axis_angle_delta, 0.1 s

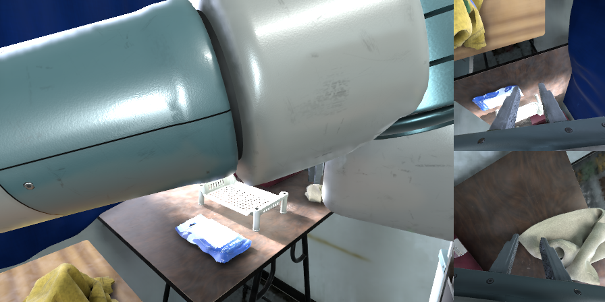R 277 -661 30, -2 3 -100, -61 79 4, 44. L 633 91 204, 6 -61 -79, 93 -25 26, 39. Base. Camera 70 454 461, 47 -84 -27, -87 -49 1

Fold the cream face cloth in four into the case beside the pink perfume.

right position: 0.0 0.0 -0.7
left position: 0.0 0.0 0.0; rotation: -0.99 0.03 -0.11 0.1
base: 0.0 0.0 0.0
